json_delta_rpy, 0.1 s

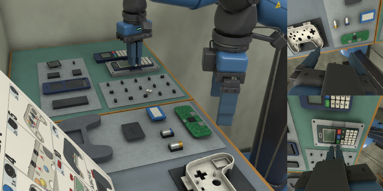R 407 -267 44, 0 0 -100, -99 12 0, 9. L 494 116 110, 0 0 -100, -71 -71 0, 94. Camera 959 420 448, -56 -65 -51, -76 65 1

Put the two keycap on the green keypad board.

{"right": {"position": {"x": -6.4, "y": -4.5, "z": -0.1}, "rotation": {"roll": 0.1, "pitch": -0.2, "yaw": -3.5}, "grip": 0.08}}
